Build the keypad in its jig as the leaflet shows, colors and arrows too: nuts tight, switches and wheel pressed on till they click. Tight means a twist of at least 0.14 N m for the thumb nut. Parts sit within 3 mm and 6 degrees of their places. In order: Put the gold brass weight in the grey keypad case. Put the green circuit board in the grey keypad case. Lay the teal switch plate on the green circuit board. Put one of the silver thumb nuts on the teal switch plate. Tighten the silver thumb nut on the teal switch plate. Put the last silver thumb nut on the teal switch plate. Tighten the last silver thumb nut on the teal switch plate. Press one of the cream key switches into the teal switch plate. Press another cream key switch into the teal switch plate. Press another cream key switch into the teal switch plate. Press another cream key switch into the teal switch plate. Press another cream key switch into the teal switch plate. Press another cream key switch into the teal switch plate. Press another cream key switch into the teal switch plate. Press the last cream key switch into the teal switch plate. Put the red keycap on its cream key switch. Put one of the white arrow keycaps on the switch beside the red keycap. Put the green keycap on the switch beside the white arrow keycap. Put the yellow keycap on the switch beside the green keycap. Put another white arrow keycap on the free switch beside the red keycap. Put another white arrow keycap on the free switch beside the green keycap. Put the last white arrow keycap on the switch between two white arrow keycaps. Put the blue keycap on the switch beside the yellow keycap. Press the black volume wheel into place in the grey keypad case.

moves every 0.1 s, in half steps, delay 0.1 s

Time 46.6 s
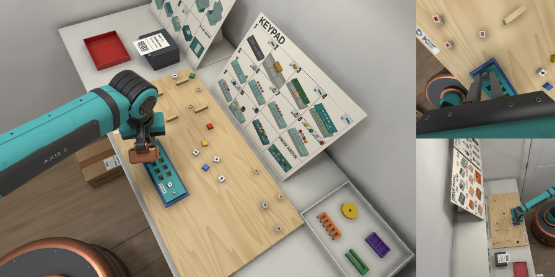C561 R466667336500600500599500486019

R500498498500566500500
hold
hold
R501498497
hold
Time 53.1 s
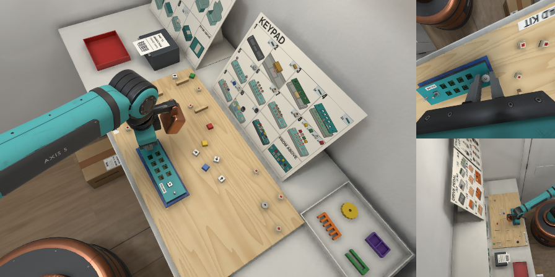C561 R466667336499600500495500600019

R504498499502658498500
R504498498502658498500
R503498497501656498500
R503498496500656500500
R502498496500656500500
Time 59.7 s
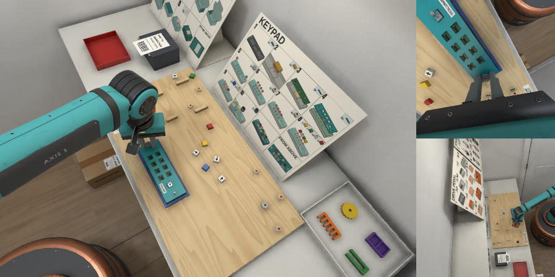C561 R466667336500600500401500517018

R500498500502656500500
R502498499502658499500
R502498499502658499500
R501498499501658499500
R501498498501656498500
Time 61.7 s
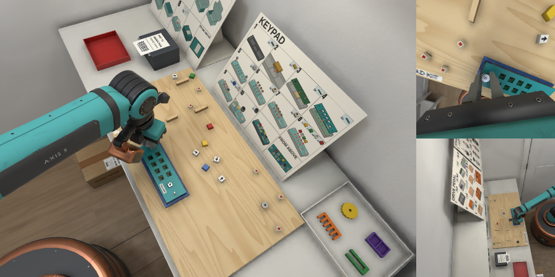C561 R466667336501600500591500458018

R500498496500500500515
R500498496500500500507
hold
hold
R499498498500492500500
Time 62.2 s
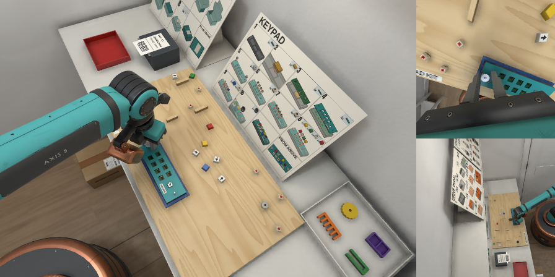C561 R466667336501600500591500458025

R499498498500454500500
R499498498500408500500
R499498498500372500500
R500498498500354500500
R500496498500346498500
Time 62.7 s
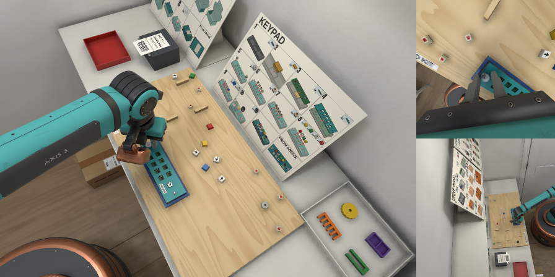C561 R466667336500600500600500502025

R500496498500344498500
R499496497501342498500
R499496497500344500500
R499498499500344500500
R499498498500344500500
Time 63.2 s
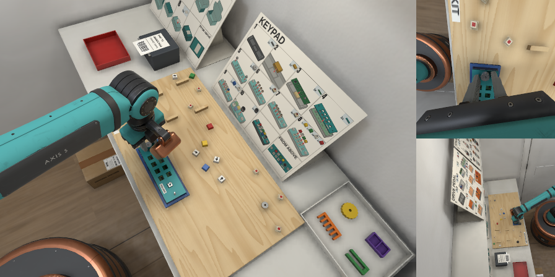C561 R466667336500600500549500587025

R499498498500342500500
R498498498500342498500
R498498498500342498500
R498498498500344500500
R499498497500344500500
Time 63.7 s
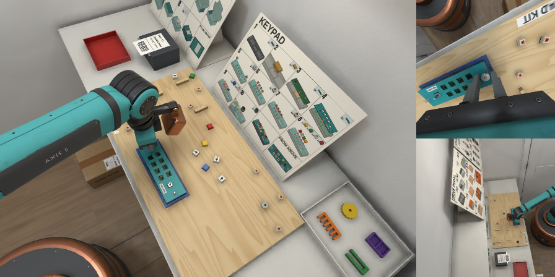C561 R466667336500600500441500581025

R498498499502344501500
R499496499501344501500
R499496498500344500500
R501496497500342500500
R502496498500342500500
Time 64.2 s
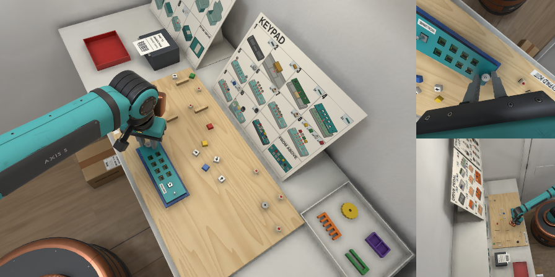C561 R466667336500600500400500501025

R500496498500342500500
R501498498500344500500
R499498497500344500500
R500498497500344500500
R499498498500342500500
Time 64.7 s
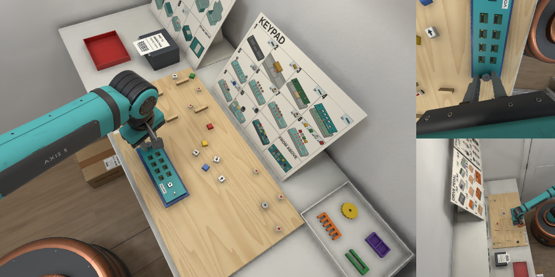C561 R466667336500600500458500409025

R497498499500350500500
R498498498500390500500
R498498498500434500500
hold
hold
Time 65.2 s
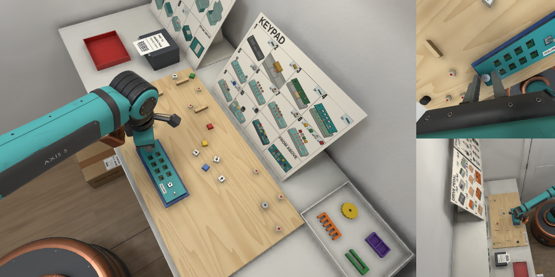C561 R466667336500600500525500403025

hold
hold
hold
R499498498500500500475
hold
hold
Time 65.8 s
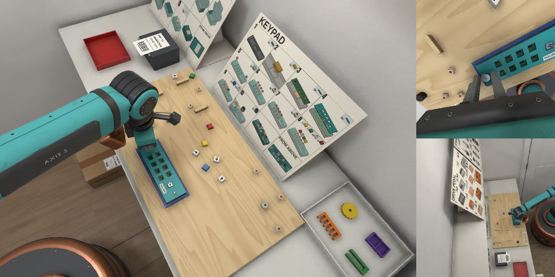C561 R466667336500600500527500404018

hold
R501498498500508500500
R501496498500546500500
R501496498500592500500
R500498498500628500500
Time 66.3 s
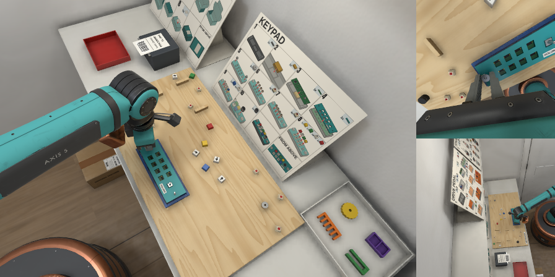C561 R466667336500600500509500400018

R500498498500646500500
R500498500500654500500
R500498500500656500500
R500498500500656500500
R501498502502656499500
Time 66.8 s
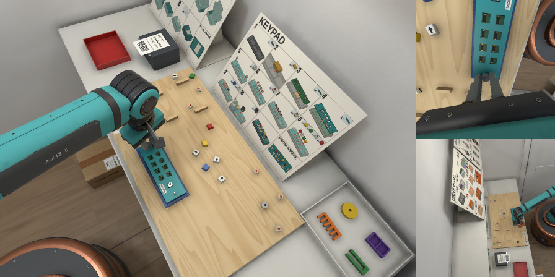C561 R466667336499600499415499447018

R502498501501658498500
R502498501501658498500
R500498500502658499500
R500496500502656498500
R500496500502656498500
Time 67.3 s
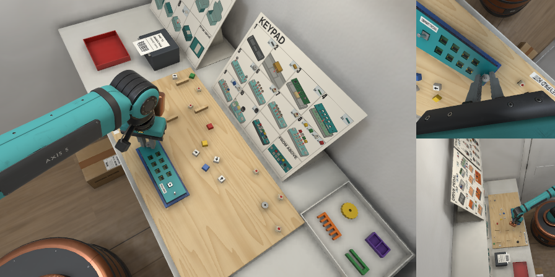C561 R466667336499600500407499537018

R502496499501656497500
R503496501502658499500
R503496500501658499500
R503498499501658498500
R503498499501658498500
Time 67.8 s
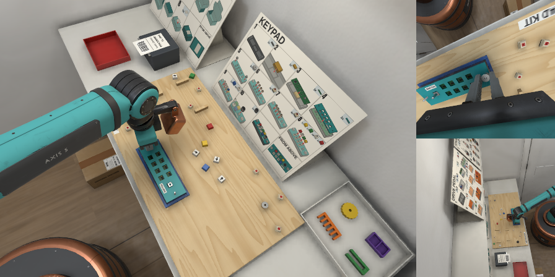C561 R466667336499600500495500600018

R502498498500658498500
R502498498500658498500
R499498498500658500500
R499498498502658499500
R497496500502658499500
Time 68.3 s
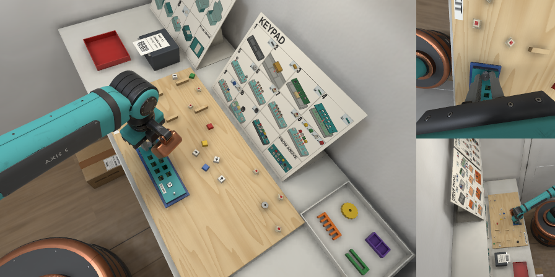C561 R466667336500600500577500564019

R499496502501658498500
R500496500500658500500
R500496500502652501500
R502496498502614500500
hold
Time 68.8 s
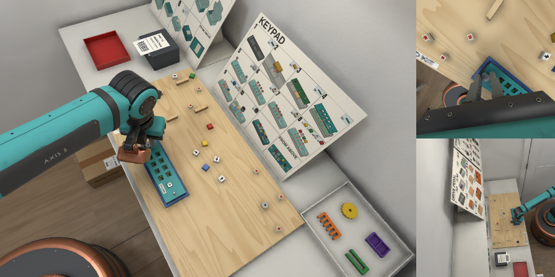C561 R466667336501600500594500466019

R501496498500530500500
hold
hold
hold
hold
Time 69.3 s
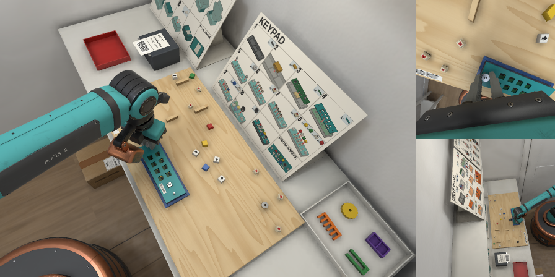C561 R466667336500600500591500459018

R501496497500500500515
R501496497500500500507
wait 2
R499496498
R499484498
R504470494502496499500
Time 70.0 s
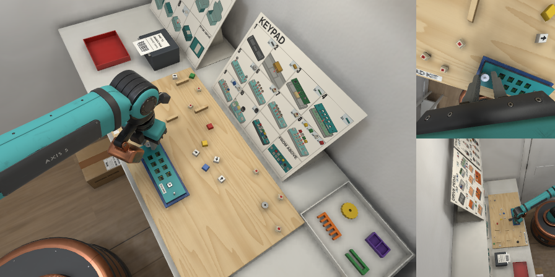C561 R466667336500600500591500458025

R526458484502476499500
R554456469502452499500
R587468455500424500500
R612482445500404500507
R624494440500388498500
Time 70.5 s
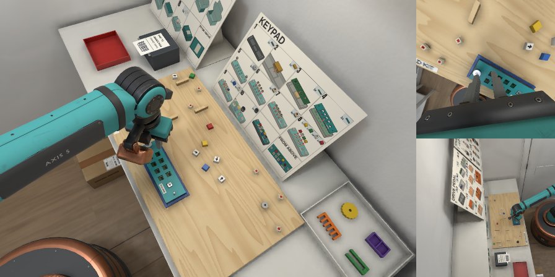C561 R475660332500600501599500483025

R624500438500380498500
R621498438500376498500
R620498438498374498500
R619496438499374497500
R616496437499374497500
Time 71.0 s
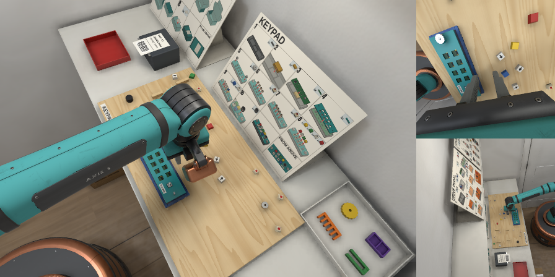C561 R501660320500600501576500565032

R613496436500374497500
R613494435500374497500
R614496434499374498500
R616496433499374498500
R622498434500374498500
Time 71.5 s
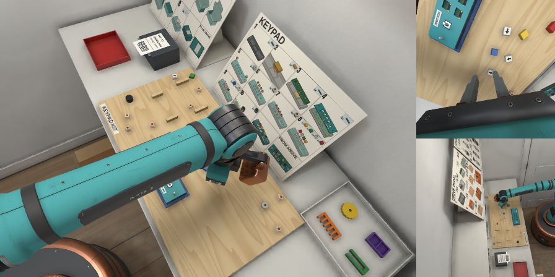C561 R520660309500600501511499599032

R627498437500376498500
R629508436500382498500
R621518436500392500500
R593530449500414500500
R561538465500440500500
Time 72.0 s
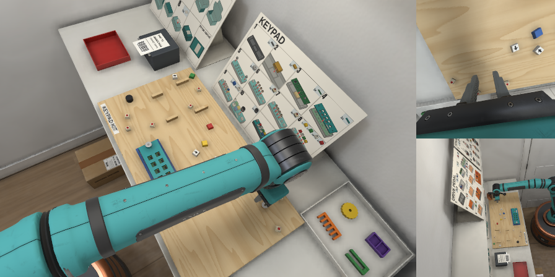C561 R544661297499600501438499578032

R532530483500466497500
hold
hold
hold
hold
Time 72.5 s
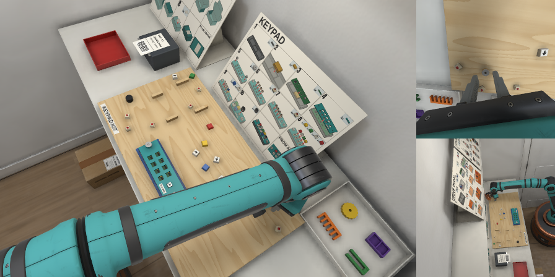C561 R551666294500600501423500564032

R499498498
R497500500
R498514501
R498528504
R498542504
R498544501
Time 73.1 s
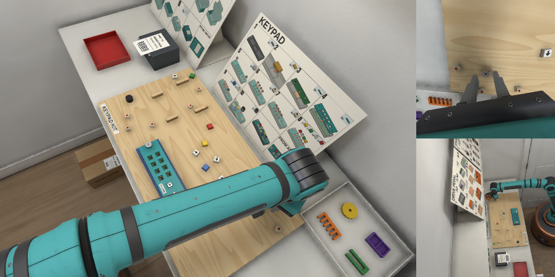C561 R551670294500600500423500564032

R498532501
hold
R498504501500500500500
hold
R499498498
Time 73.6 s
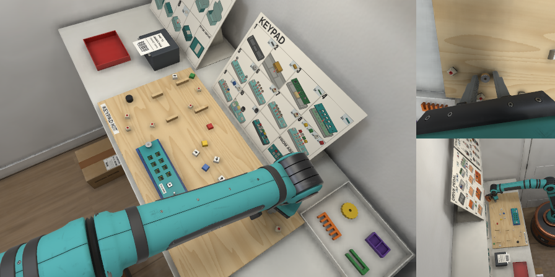C561 R551674294500600500423500564032

R499498498
R499498498500500500468
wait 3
R497496500
R497490500
R496480501500496500500
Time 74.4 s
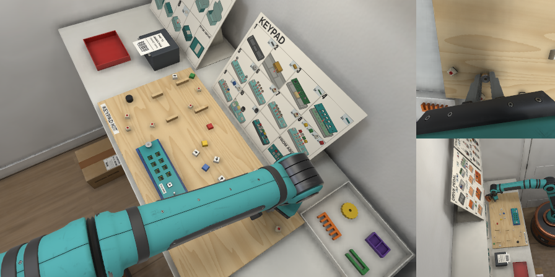C561 R551674294500600500423500564019

R488458502500476500500
R477438503500450500500
R450428504500420500500
R426432504500400500500
R406446506500386500500
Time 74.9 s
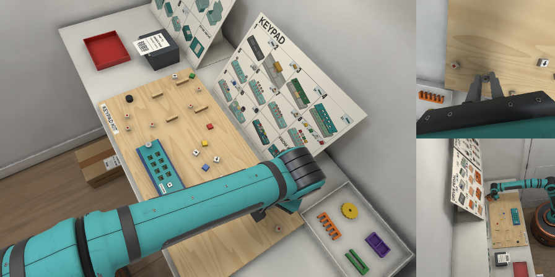C561 R547666295500600500409500541019

R397464509500380500500
R396480510500378500500
R398492511500376500500
R398498511500376500500
R398502511500376500500
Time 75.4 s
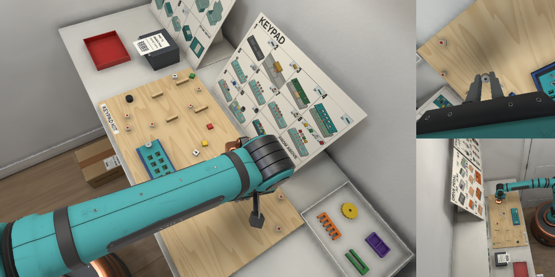C561 R528660296500600500407500463019

R397500509499376502500
R399500510499376502500
R398498508499376501500
R397496506500376500500
R388500503500376500500
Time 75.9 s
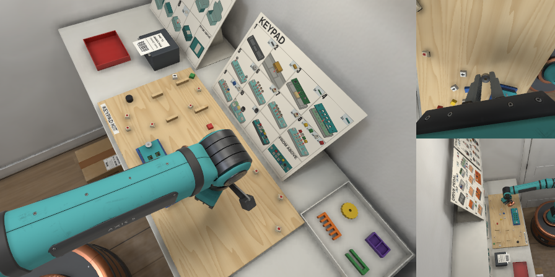C561 R509661298500600500464500407019

R384504500500382500500
R396510502500404500500
R418516502500432500500
R449514503500460502500
hold
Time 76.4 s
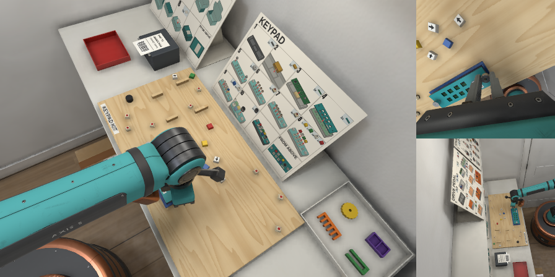C561 R489663299501600500531500405019

hold
R496498499500498500500
hold
hold
R497502501
R495506502
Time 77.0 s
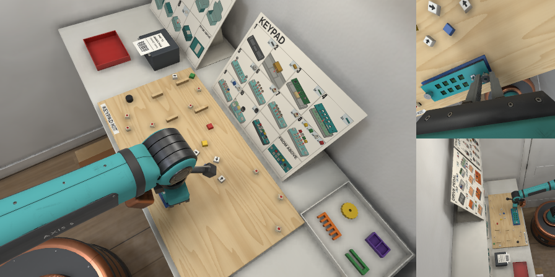C561 R488663299500600500534500406019

R495512502
R495516502
R497518501
R497518501
hold
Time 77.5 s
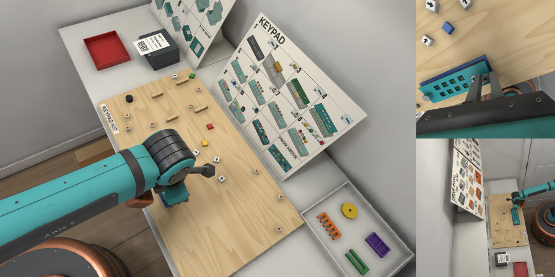C561 R487665300501600500534500406019

hold
hold
R497506501
R497496503
R497492503
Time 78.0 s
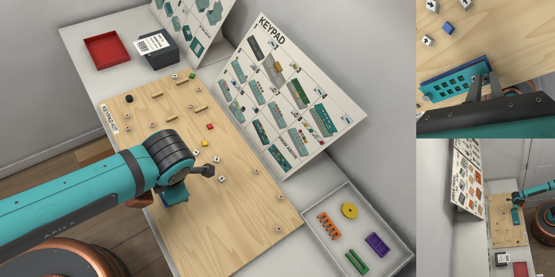C561 R487666300500600500534500406019

hold
R497486501
R497492501
hold
hold
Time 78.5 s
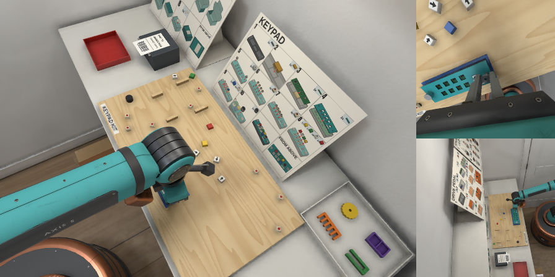C561 R487664300500600500534500406019

hold
R499496497
R500498496
R500500494
R498504495
R499508496
R499510497
R501514498
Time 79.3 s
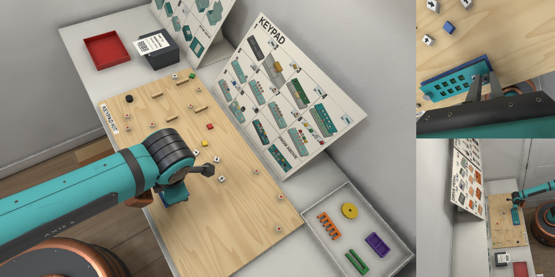C561 R487665300500600500534500406019

R501518498
hold
R499512497
hold
hold
